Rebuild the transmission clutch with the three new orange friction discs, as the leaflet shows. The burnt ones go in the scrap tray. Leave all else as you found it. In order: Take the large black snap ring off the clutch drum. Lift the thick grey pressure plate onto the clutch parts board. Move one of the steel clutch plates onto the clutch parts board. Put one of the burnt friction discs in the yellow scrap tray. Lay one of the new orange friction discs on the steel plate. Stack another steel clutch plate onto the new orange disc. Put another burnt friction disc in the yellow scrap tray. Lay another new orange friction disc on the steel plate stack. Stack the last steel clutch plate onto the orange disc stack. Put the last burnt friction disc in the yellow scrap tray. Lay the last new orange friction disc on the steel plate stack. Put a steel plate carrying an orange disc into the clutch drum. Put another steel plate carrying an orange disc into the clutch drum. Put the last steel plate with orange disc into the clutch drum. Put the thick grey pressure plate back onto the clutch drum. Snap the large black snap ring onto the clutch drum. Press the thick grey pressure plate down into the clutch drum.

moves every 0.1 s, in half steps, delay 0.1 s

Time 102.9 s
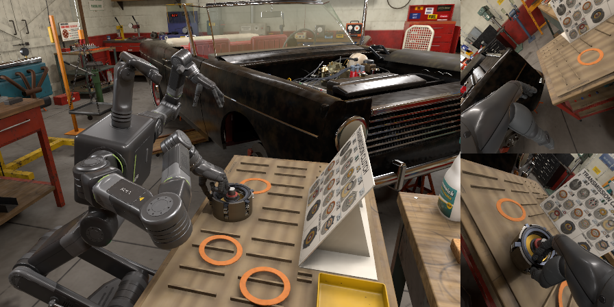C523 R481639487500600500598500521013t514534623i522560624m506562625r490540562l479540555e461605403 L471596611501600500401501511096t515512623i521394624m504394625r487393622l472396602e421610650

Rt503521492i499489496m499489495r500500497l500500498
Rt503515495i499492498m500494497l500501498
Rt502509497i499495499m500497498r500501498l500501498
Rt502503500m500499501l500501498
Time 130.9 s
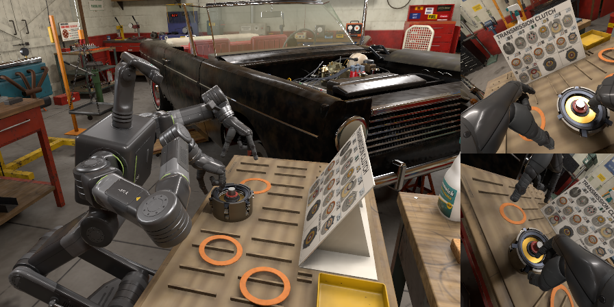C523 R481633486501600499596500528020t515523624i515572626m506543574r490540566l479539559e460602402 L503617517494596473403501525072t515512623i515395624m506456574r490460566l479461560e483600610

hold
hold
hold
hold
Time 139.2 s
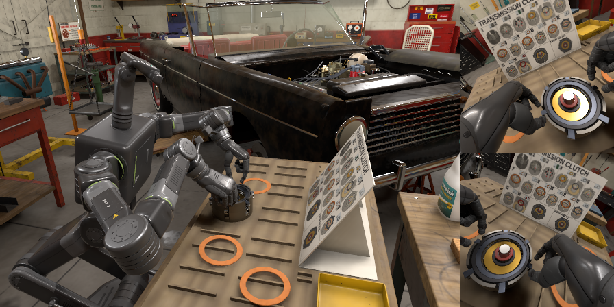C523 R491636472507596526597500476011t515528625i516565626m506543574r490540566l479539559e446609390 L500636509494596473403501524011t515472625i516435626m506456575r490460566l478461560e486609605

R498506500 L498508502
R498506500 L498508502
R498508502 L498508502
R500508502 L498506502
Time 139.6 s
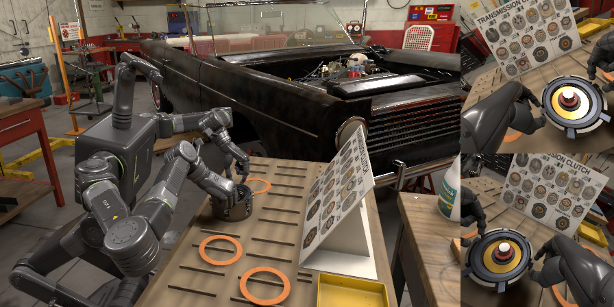C523 R491638471507596526597500476011t515528625i516565626m506543574r490540566l479539559e445610390 L500638509494596473403501524011t515472625i516435626m506456575r490460566l478461560e486610605

R500506500 L498506502
R498504500 L498504500
R498504502 L500504500
R498502502
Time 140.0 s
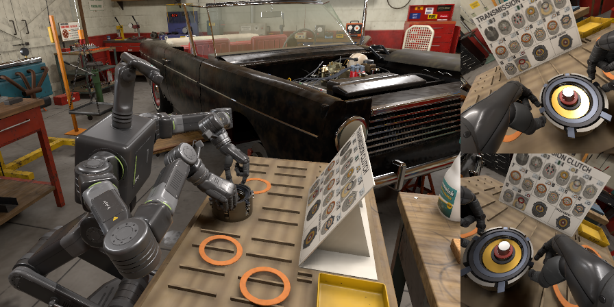C523 R491640471507596526597500476011t515528625i516565626m506543574r490540566l479539559e445611389 L500639509494596473403501524011t515472625i516435626m506456575r490460566l478461560e486611605

R498500502 L498502502
hold
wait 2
R500498502
R499498504 L498498500
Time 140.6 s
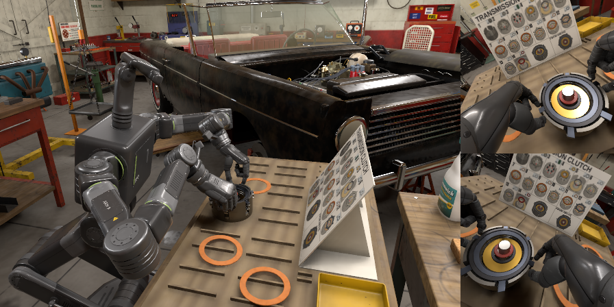C523 R491640471507596526597500476011t515528625i516565626m506543574r490540566l479539559e445612389 L500640509494596473403501524011t515472625i516435626m506456575r490460566l478461560e486612605

hold
hold
Li499500500
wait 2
Rt500506500i500494500 Lt500494500i501506500
hold
Rt500506500i500493500 Lt500494500i501507500
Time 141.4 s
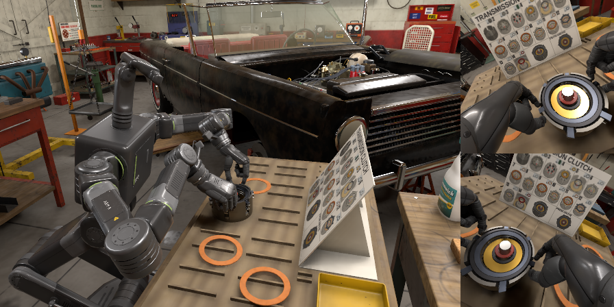C523 R491640472507596526597500476009t515530625i516564626m506543574r490540566l479539559e445612390 L500640509494596473403501524010t515471625i515436626m506456575r490460566l478461560e486612605

Rt500506500i501493500 Lt500495500i501507500
Rt500501500i501493500 Lt500495500i501508500
Rt500503499i501496499 Lt500498500i501509499
Rt500509498i501491497m500500499r500500499l500500499 Lt500494498i501510497m500500499r500500499l500500499
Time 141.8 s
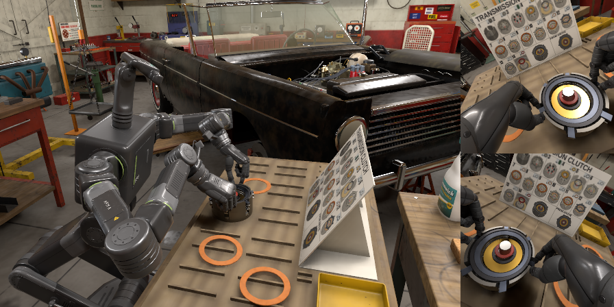C523 R491640472507596526597500476000t515535625i516557627m506543574r490540566l479539559e445612390 L500640509495596473403501524001t515465625i516441627m506456575r490460566l478461560e486611605

Rt501512497i502489496m500500497r500500497l500500497 Lt501489497i502513496m500500497r500500497l501500497
Ri501492497 Li502511496
Rm500500497r500500497l501500497 Lm500500497r500500497l501500497
Rm501500497r500500497 Lm500500497r500500497
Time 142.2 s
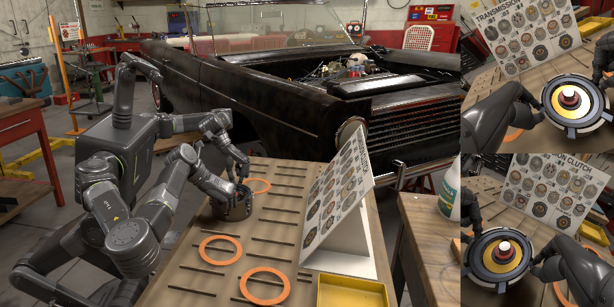C523 R492640472507596526597500476000t515536625i517552626m506544572r491540564l479539557e445612390 L500640509495596473403501524000t515463625i516445626m506456572r490460564l479461558e486611605

Rt503514497i502490497l501501498 Ll501499498
Rt505510498m500500497r499500497l500501498 Lm500500497r500500497l500500498
Rt504507498i501492497m500500497 Lm500500497r500500497l500500498
R493502505500498500500t504505499m500500497r500501498l500501498 Lm500500497r500499498l500500498
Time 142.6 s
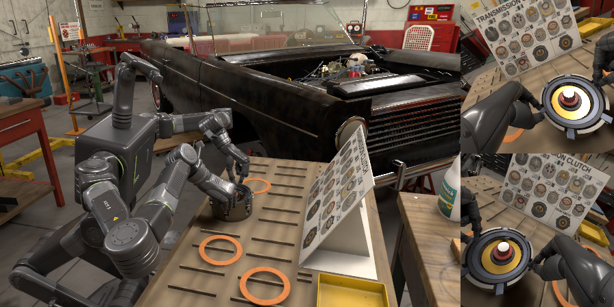C523 R492640471507596526597499475000t512544623i517550625m507544569r490540560l479540554e445612389 L501639509495596473403501524000t515463625i516444626m506456569r490460561l479460555e486611605

Rm500500497 Lm500500497l500499498
Rr500501499l500501499 Lm500500497r499499499
R498498502500500500500r499501499 L498498502500500500500
hold
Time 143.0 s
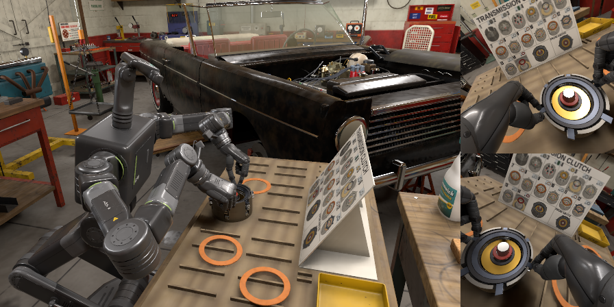C523 R492640471507596526597499476000t511545623i517550625m506544565r490541558l479541552e445612389 L501639509495596473403502524000t515463625i516444626m506456566r490459558l478460553e486611605

Rr500501499 Lr500499499l500499500
hold
R498498502500500500500 L498498502
hold
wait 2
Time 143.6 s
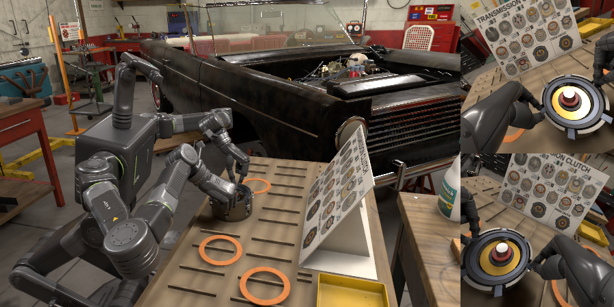C523 R493640471508596526597499475000t511544623i517548624m506544565r490542557l478541552e445612389 L501639510495596473403501524000t515463625i516444626m506456565r490458557l478459552e486611605

Li502510497
Rt504503499i500497499r500500501l500500501 Lt500496499i500505499
Rt504496500i499505501m500499504r500498503l501498502 Lt500501500i499500500
Rt504489501i498513501m500500506r500498506l501498505 Li500499500
Rt504487501i498514501m500500506r500499504l500499504 Lt500502500i500499499
Rt503488501i499511499m500500506r500500505l500500505 Lt500502500i500498500
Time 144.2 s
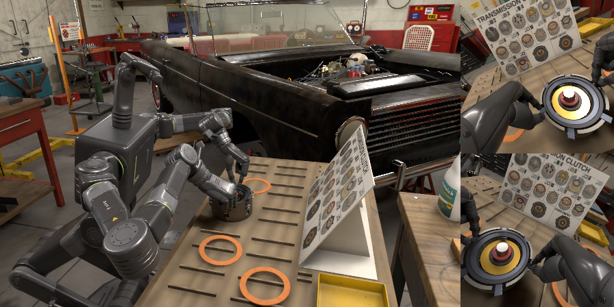C523 R492640471507596526597499475000t513538624i516555626m507544570r490540562l479539556e444612389 L501639510495596473403501524001t515465625i516442627m506456565r490458557l478459552e486611605

Rm500500502r500500504 Lt500503500i500497500
Ri500502500m500500502 Lt500506500i499492499m500501504r500501504l500501503
Rt500499500 Lt500504499i499493498m500500506r500501505l500502504
Rt500501500 Li499496499m500500505r500501506l500501504
